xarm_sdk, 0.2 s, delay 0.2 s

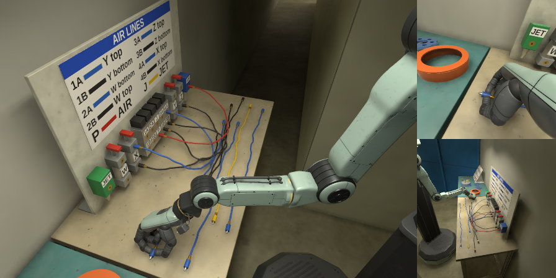R 264 571 -3, -31 31 -90, 76 65 -3, 0, tips 22 42 127, 25 68 129, 8 52 84, -14 49 75. Base. Camera -136 604 762, 66 -36 -66, -48 -88 0
arm.set_servo_cartesian([264.2, 571.1, -3.5, -177.8, -26.1, 129.9])
arm.set_gripper_position(0)
arm.move_thumb(22.4, 42.3, 127.1)
arm.move_index(25.0, 68.0, 129.1)
arm.move_middle(8.2, 52.3, 84.0)
arm.move_ring(-13.5, 48.5, 74.8)
base.move(0.0, 0.0, 0.0)

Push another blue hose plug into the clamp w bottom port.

arm.set_servo_cartesian([264.6, 571.8, -1.1, -177.6, -25.9, 129.8])
arm.set_gripper_position(4)
arm.move_thumb(24.9, 57.4, 120.5)
arm.move_index(27.7, 53.4, 121.6)
arm.move_middle(8.2, 52.3, 77.4)
arm.move_ring(-13.5, 49.7, 69.8)
base.move(-0.1, 0.0, 0.0)
